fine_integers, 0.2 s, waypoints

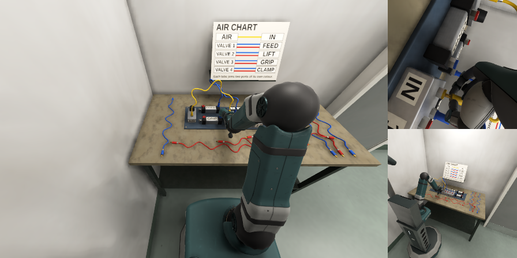R 642 -63 921, 65 -62 -44, 69 72 1, 0, tips 13 37 104, 20 58 108, 6 45 63. Base. Head 0 49. Camera 19 173 1473, 66 0 -75, -1 -100 0
64222,-6326,92132,7701,19091,-4691,0,1277,3700,10425,1989,5786,10804,648,4495,6278,0,0,0,-72,8486

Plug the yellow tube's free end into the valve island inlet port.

63988,-6316,92002,7661,19136,-4677,0,1677,5400,9425,2289,3786,9404,651,4493,6288,-6,1,-2,-84,8490
